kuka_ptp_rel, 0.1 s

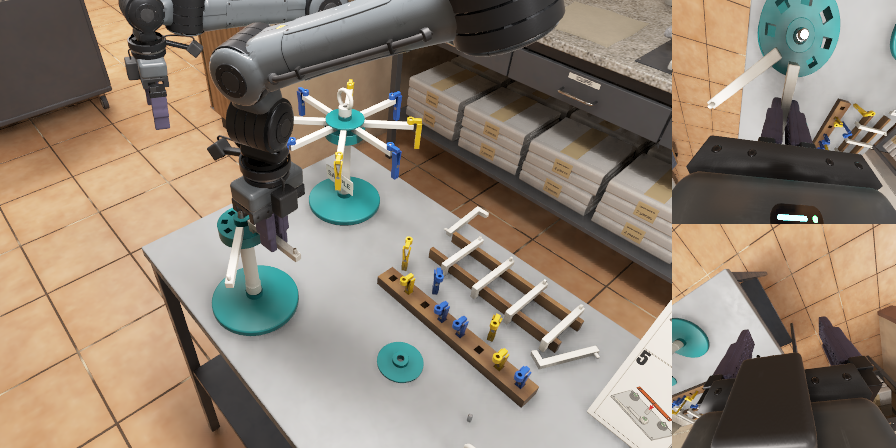R joints 29 -2 -3 75 -2 -98 6, 608 -210 1024, 9 0 -100, 0 -100 0, 94. L joints 86 38 -111 89 -66 -3 -108, 506 247 1026, 0 0 -100, -93 -37 0, 11. Torso joints 697. Base. Camera 643 820 1594, -28 -68 -68, -92 39 0

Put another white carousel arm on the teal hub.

L: PTP_REL {A1 -0.23, A2 -0.10, A3 -0.07, A4 -0.23, A5 0.22, A6 -0.08, A7 -0.12}
L: GRIP(0.0)
